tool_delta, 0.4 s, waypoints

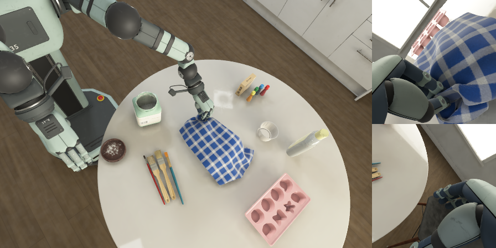R -196 505 168, 0 100 0, 63 0 -77, 81, tips 13 -10 103, 18 89 104, 3 90 105, -11 90 102. L 166 760 397, 17 97 -19, -64 25 73, 0, tips 13 -30 103, 18 -40 105, 2 -38 105, -11 -38 102. Camera 833, 11 90 43, 99 -12 0

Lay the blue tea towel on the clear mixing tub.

R501500500500500500500 L496497495500500500501t504474488i497518490m502507495r500500500
